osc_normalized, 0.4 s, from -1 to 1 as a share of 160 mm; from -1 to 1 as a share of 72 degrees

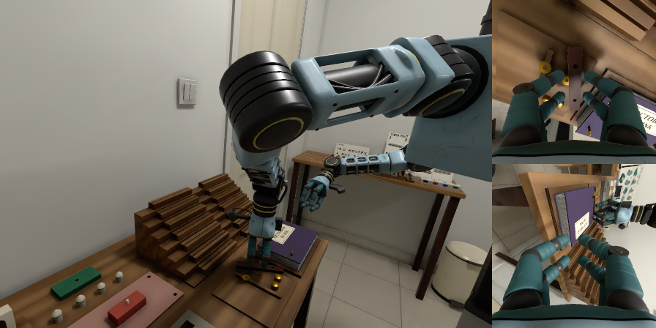R 407 32 90, -25 85 -47, -13 45 88, 12, tips 18 -14 131, 19 14 131, -19 14 131, -19 -14 131. L 303 333 42, 0 3 -100, 77 -63 -2, 27, tips 19 22 131, 19 -21 131, -19 -22 131, -19 22 131. Base. Camera -101 684 454, 78 -56 -28, -56 -83 8

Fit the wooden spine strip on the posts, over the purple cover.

[0.000, 0.000, 0.000, 0.000, 0.000, 0.000, 0.78, 0.000, 0.000, 0.000, 0.000, 0.000, 0.000, 0.000, 0.000, 0.000, 0.000, 0.000, 0.000, 0.008, -0.001, -0.043, 0.010, -0.002, 0.007, 0.50, 0.000, 0.000, 0.000, 0.000, 0.000, 0.000, 0.000, 0.000, 0.000, 0.000, 0.000, 0.000, 0.000, 0.000, 0.000]
